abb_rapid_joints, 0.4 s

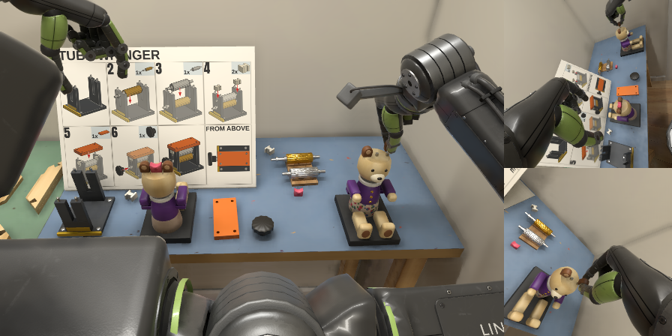R joints 140 91 -115 114 74 -80 18, 420 -469 177, 6 -21 -98, 100 0 6, 0, tips 16 36 124, 16 57 126, 7 45 63, -10 43 56, -22 42 51. L joints 136 31 -94 100 121 -66 18, 389 1 321, 0 0 -100, -57 82 0, 43, tips 15 -7 124, 15 -86 125, 6 -43 74, -10 -41 65, -21 -39 60. Torso joints 283. Camera -109 -205 546, 78 -3 -62, -4 -100 0
T_ROB_R: MoveAbsJ [140.5,91.4,-114.8,114.4,74.0,-80.0,18.4], vmax, fine, tool0;
T_ROB_R: g_MoveTo 0.0;
T_ROB_R: Set_thumb [15.9,36.0,124.2];
T_ROB_R: Set_index [15.9,56.6,125.9];
T_ROB_R: Set_middle [6.5,44.9,62.6];
T_ROB_R: Set_ring [-10.0,43.2,56.0];
T_ROB_R: Set_little [-22.0,42.2,50.8];
T_ROB_L: MoveAbsJ [135.8,30.7,-94.5,99.7,121.4,-65.9,18.0], vmax, fine, tool0;
T_ROB_L: g_MoveTo 42.7;
T_ROB_L: Set_thumb [15.0,-7.2,124.3];
T_ROB_L: Set_index [15.0,-86.4,125.4];
T_ROB_L: Set_middle [6.2,-43.3,74.2];
T_ROB_L: Set_ring [-9.7,-40.7,65.4];
T_ROB_L: Set_little [-21.4,-38.8,59.6];
Set_torso [283.3];

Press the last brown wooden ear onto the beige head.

T_ROB_R: MoveAbsJ [140.3,92.4,-114.8,115.4,73.1,-79.0,18.1], vmax, fine, tool0;
T_ROB_R: Set_thumb [18.0,50.1,119.2];
T_ROB_R: Set_index [18.5,41.8,120.5];
T_ROB_R: Set_middle [6.5,45.1,63.2];
T_ROB_R: Set_ring [-10.2,42.6,55.8];
T_ROB_R: Set_little [-21.6,42.2,50.7];
T_ROB_L: g_MoveTo 42.9;
T_ROB_L: Set_thumb [15.0,-6.6,124.3];
T_ROB_L: Set_index [15.0,-87.0,125.4];
T_ROB_L: Set_middle [6.2,-43.6,73.9];
T_ROB_L: Set_ring [-9.8,-40.7,65.5];
T_ROB_L: Set_little [-21.0,-39.3,59.2];
